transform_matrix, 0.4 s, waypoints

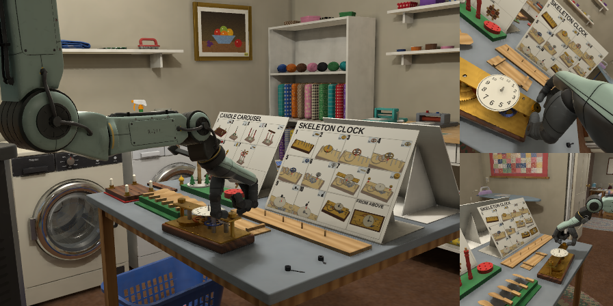R 506 -101 74, -1 -1 -100, 92 -40 -1, 15, tips 23 32 128, 23 80 130, 8 53 90, -13 49 80. Base. Camera -456 -642 415, 86 49 -16, 49 -87 -3
matrix: 0.403 0.915 -0.009 0.506 0.915 -0.403 -0.005 -0.101 -0.009 -0.006 -1.000 0.074; gripper: 0.015; thumb: 0.023 0.032 0.128; index: 0.023 0.080 0.130; middle: 0.008 0.053 0.090; ring: -0.013 0.049 0.080
base: 0.000 0.000 0.000

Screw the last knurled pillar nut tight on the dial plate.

matrix: -0.030 1.000 -0.002 0.507 1.000 0.030 -0.002 -0.101 -0.002 -0.002 -1.000 0.074; thumb: 0.023 0.033 0.128; index: 0.023 0.081 0.130
